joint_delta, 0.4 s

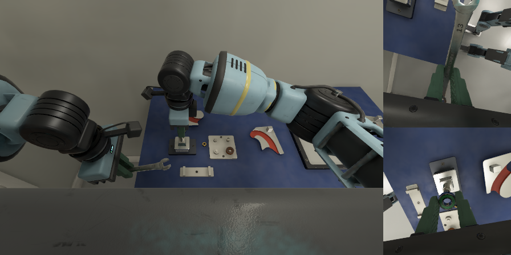R joints 84 7 -78 90 72 -100 -10, 423 31 115, 0 0 -100, 100 0 0, 27. L joints 104 55 -99 143 83 -73 3, 278 160 143, 1 -21 -98, -100 -7 0, 12. Torso joints 497. Base. Head 0 54. Camera 114 0 551, 59 0 -81, 0 -100 0

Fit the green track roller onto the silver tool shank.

R498498498498497503500494 L500501500500500500500488 E500500
